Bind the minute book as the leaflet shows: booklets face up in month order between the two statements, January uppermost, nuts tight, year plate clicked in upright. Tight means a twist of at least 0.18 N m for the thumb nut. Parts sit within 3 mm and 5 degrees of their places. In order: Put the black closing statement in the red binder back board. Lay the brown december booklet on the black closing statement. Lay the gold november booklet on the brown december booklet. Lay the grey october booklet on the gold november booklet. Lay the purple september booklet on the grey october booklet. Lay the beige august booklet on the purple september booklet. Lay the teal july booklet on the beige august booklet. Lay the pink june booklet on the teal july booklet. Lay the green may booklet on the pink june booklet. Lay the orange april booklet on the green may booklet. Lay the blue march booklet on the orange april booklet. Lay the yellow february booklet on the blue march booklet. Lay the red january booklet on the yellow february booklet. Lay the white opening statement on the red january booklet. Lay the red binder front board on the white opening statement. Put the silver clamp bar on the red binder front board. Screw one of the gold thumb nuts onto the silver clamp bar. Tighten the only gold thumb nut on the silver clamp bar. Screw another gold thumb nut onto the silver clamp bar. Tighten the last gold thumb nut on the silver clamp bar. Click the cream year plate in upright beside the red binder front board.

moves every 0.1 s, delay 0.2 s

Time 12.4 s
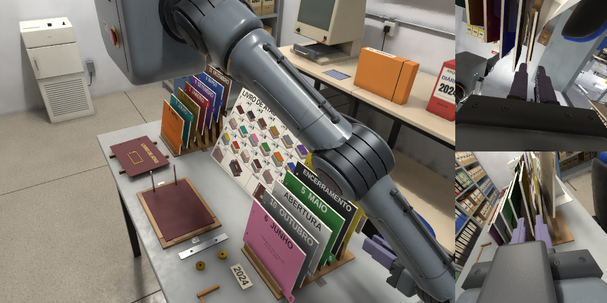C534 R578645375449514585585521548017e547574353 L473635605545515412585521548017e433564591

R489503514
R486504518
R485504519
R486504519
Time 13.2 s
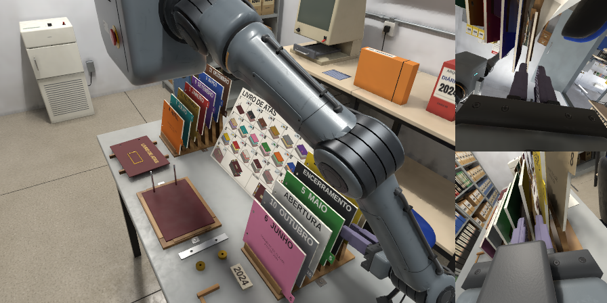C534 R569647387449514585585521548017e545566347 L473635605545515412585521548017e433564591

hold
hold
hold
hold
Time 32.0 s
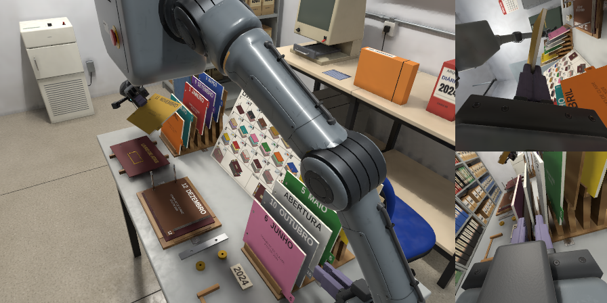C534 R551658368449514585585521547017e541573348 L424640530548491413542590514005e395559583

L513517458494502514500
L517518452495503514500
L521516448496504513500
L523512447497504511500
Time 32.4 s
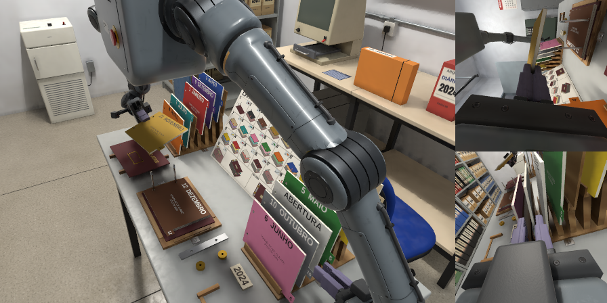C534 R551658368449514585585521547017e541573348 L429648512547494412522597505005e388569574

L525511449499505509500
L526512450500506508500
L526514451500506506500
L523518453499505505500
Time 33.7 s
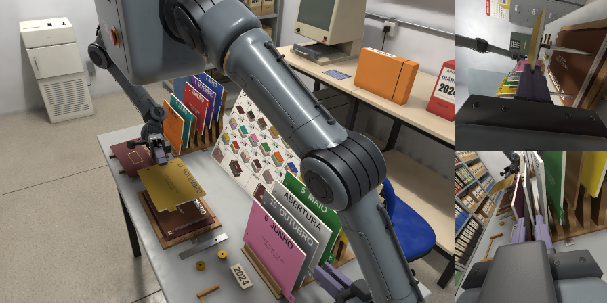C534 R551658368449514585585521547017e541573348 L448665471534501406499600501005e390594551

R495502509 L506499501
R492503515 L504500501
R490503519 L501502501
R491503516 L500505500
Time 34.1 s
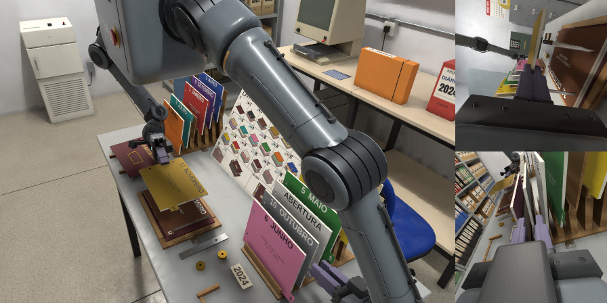C534 R550659370449514585585521547017e541572347 L449664471534501406499600501005e390595551

R494503510500500500483 L501507499
R497501505 L501505499
R499500503
hold
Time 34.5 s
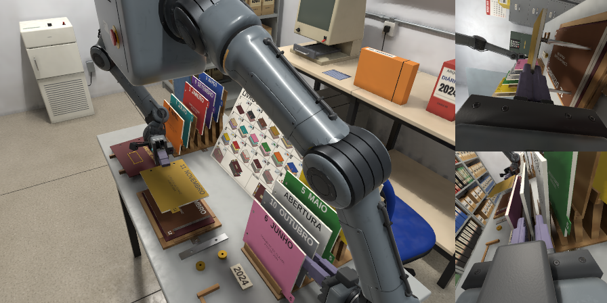C534 R546660376449514585585521548017e541570346 L450667471534501406499600501005e392596550

hold
L500500500
hold
hold
hold
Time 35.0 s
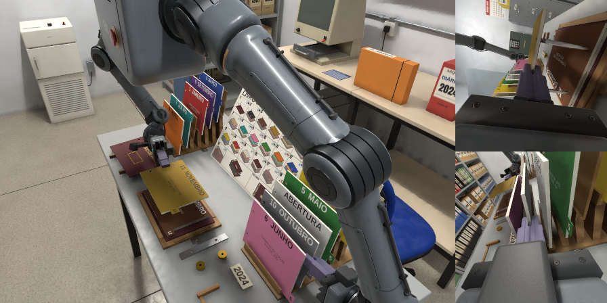C534 R546660377449514585585521548004e541570345 L449667471534501406499600501005e392596550

R502491501 L501503501501499501500
R504479501 L502508501503499502500
R508462502503500502500 L502515499507500504500
R511448504507499504500 L501520499509500505500
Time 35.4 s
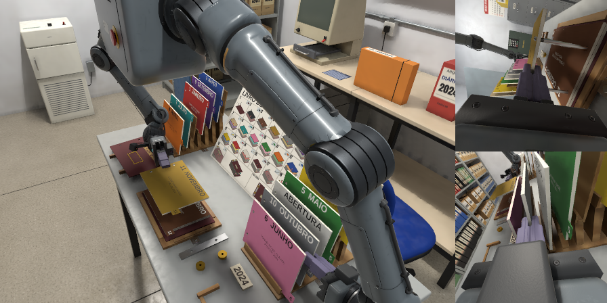C534 R546658377449514585585521548004e542568345 L449668471535503406498600503005e392596550

R512440505509499505500 L501524501510500505500
R511435503510499506500 L502517499507500504514
R504435504510499510500 L500506500503499502512
R495441502508499513500
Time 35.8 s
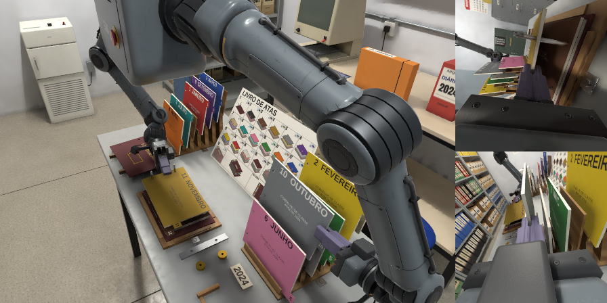C534 R551635379448504585584521550004e542553338 L450676471534516407492599514005e391596549

R476469493500499518500 L500500500500500500500
R459499486493499522500
R449516484489499523500
R449521486488498523500 L499500500
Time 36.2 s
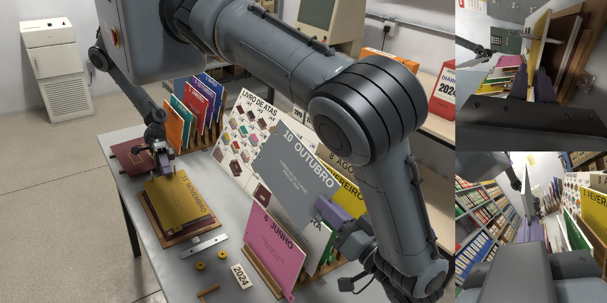C534 R544617378448488585577537552004e536541332 L450677471534518408491598516017e391596548

R451526493487498523500 L499502499503500501500
R455529503487499522500 L499504499506500503500
R462528512488498519500 L498506500509500505500
R468525518489498516500 L497508500511500506500
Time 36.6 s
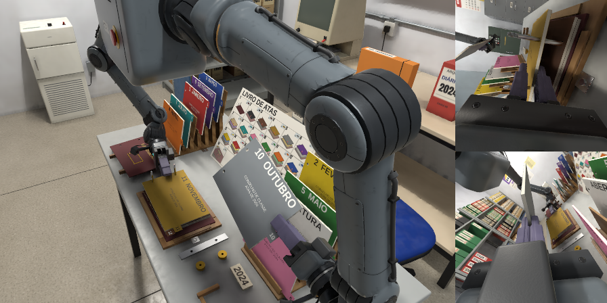C534 R522626374451487586557570543004e536544332 L450677471534521408490598519017e390596548

R472523521490498515500 L497507502510500506500
R472522523491498515500 L495504509507500504500
R474521526491498514500 L493501515504501502500
R473521528491498513500 L491498521502500500500
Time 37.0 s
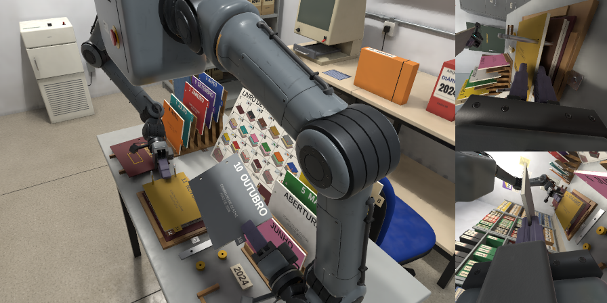C534 R509637381452489587535588531004e535555334 L448680472531537412482593532017e385592548

R471521532491498513500 L486494528499499494500
R468521536490497512500 L481491535498499489500
R466518542491496510500 L477487545497498485500
R467515547492495508500 L474482551496498481500
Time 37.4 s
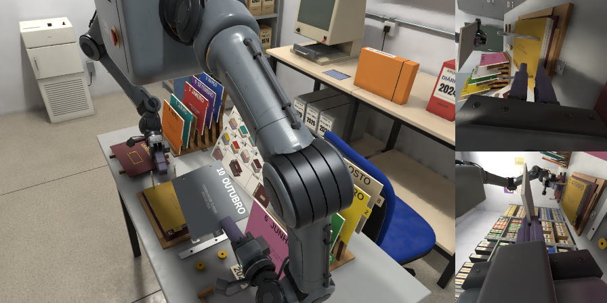C534 R496647394451492587516597518004e525567333 L443678482533536413486593534017e383587553

R467512551493494506500 L473481553496498479500
R468511553494494505500 L474481553498499478500
R471515550495495504500 L476482554500500478500
R475520545496495503500 L479483556502500479500
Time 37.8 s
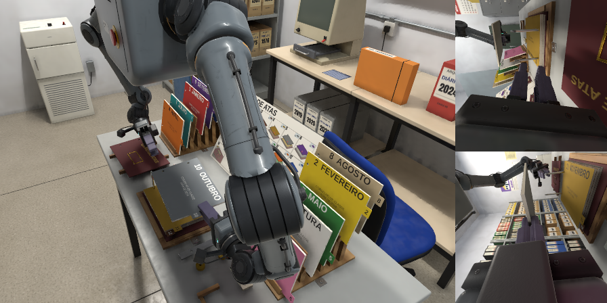C534 R481653416445496583503600506004e512577334 L432671504544521413512595529017e383578563

R483519530497496502500 L482485555504501481500
R492515514 L484488551506501483500
R498511503 L484489550507501483500
R500505500 L482488552508502483500
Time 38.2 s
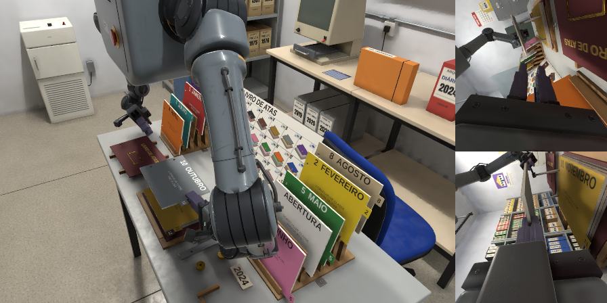C534 R472661432440499580499600501004e506590343 L424664529548512413540585533017e392574574

R501501501 L483488558510502482500
L487488560511502481500
L499488557510502482500
L519487551510503484500
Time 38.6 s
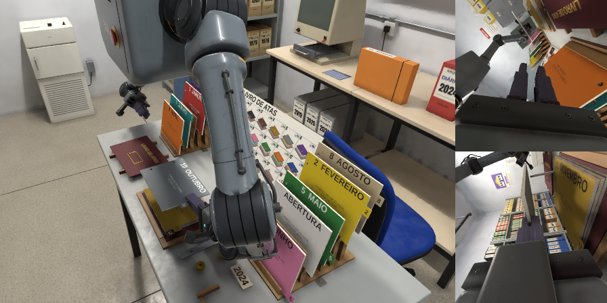C534 R472663433440499580499600500004e506592345 L417658553549510413562566543017e403569582

L538487541509503486500
L551485532508503488500
L557485526507503490500
L560487525506502491500
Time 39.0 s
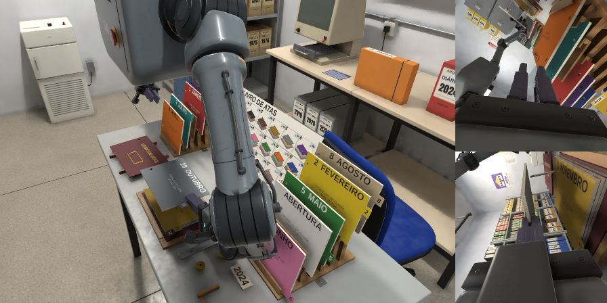C534 R472663433440499580499600501004e506592345 L428652574547511413577542547017e409565586

L557490524506502492500
L547493520506502493500
L533495515504501495500
L520497509502500497500
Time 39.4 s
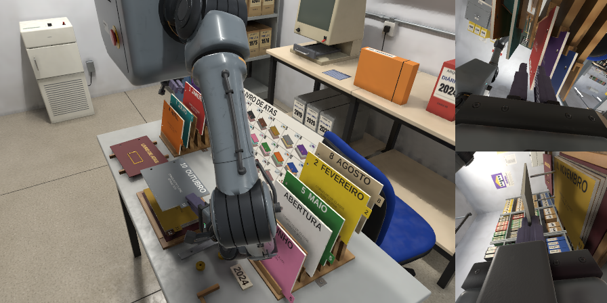C534 R472663433440499580499600501004e506592345 L453647585545514412584527547017e417561590

L511498504501500498500
L505500501
hold
hold
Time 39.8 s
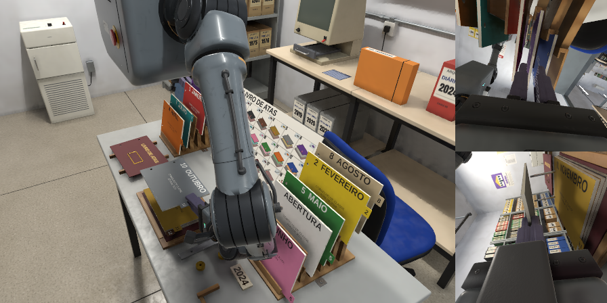C534 R472663433440499580499600501004e506592345 L461645588545514412586521547017e421562591

hold
R498501500 L502501494
R497503501501501500500 L505502488
R498506501 L506502486
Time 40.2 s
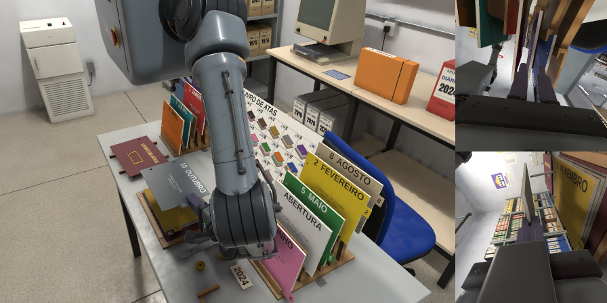C534 R472663433440499580499600501004e506592345 L461646588545514412585521547017e422562591

R499508501 L504502488500500500483
R500506500 L502501493
L501500498
hold
